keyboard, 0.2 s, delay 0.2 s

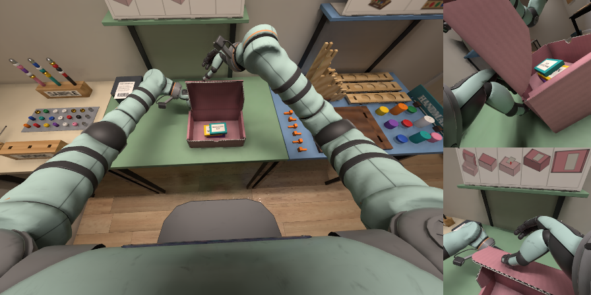R -49 310 427, -71 71 -2, -3 0 100, 48, tips 13 9 105, 18 70 105, 3 70 105. L -76 499 427, 43 88 -19, -90 42 -9, 33, tips 13 -16 105, 17 -63 105, 3 -62 105. Base. Camera 545, 1 89 45, 100 -1 0

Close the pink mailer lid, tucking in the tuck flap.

R> f12 s21 l1
